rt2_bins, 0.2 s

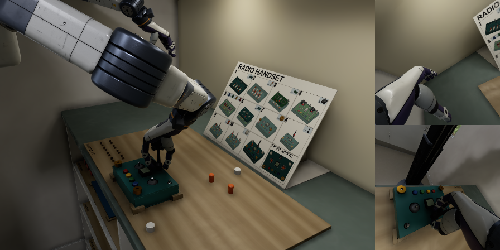R 390 -270 69, 1 1 -100, -63 78 0, 22, tips 14 28 124, 24 65 125, 6 65 125, -10 40 63, -21 38 57. L 665 167 268, 0 0 -100, -100 1 0, 96, tips 15 12 123, 21 -106 124, 4 -106 125, -13 -106 122, -28 -104 102. Base. Camera 21 -934 509, 53 75 -39, 82 -58 0

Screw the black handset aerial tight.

0 128 128 128 128 127 203 197 128 128 128 128 128 128 128 128 128 128 128 129 128 128 128 128 128 128 128 128 128 0 128 128 128 128 128 128 128 128 128 128 128 128 128 128 128 128 128 128
